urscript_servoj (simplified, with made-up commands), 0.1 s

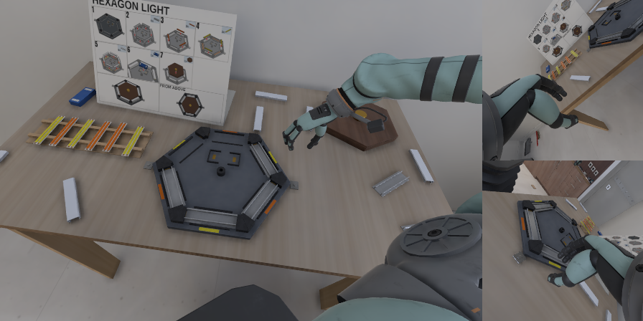R joints 34 110 -45 115 153 -51 -56, 381 -364 93, 0 1 -100, 40 91 1, 35, tips 13 16 105, 18 63 106, 3 63 105. L joints 14 60 23 139 115 -113 50, 370 299 171, 5 -2 -100, -87 50 -5, 41, tips 12 -12 104, 18 -66 106, 4 -66 105. Torso joints 229. Base. Head -28 45. Camera 136 -39 495, 52 -33 -79, -46 -88 7
right: servoj([0.5930, 1.9190, -0.7869, 2.0108, 2.6790, -0.8923, -0.9725])
right: rq_move(145)
right: set_thumb([0.013, 0.016, 0.105])
right: set_index([0.018, 0.063, 0.106])
right: set_middle([0.003, 0.063, 0.105])
left: servoj([0.2477, 1.0548, 0.4088, 2.4175, 2.0106, -1.9658, 0.8760])
left: rq_move(124)
left: set_thumb([0.012, -0.012, 0.104])
left: set_index([0.018, -0.066, 0.106])
left: set_middle([0.004, -0.066, 0.105])
set_torso([0.229])
set_base([0.000, 0.000, 0.0000])
set_head([-0.4878, 0.7847])

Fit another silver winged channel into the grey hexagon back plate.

right: servoj([0.5912, 2.0639, -0.9034, 2.0562, 2.8234, -0.7624, -1.1186])
right: rq_move(144)
right: set_thumb([0.013, 0.015, 0.105])
left: servoj([0.2480, 1.0539, 0.4070, 2.4175, 2.0086, -1.9660, 0.8759])
left: rq_move(122)
left: set_middle([0.004, -0.067, 0.105])
set_base([0.000, 0.000, 0.0003])
set_head([-0.4867, 0.7846])
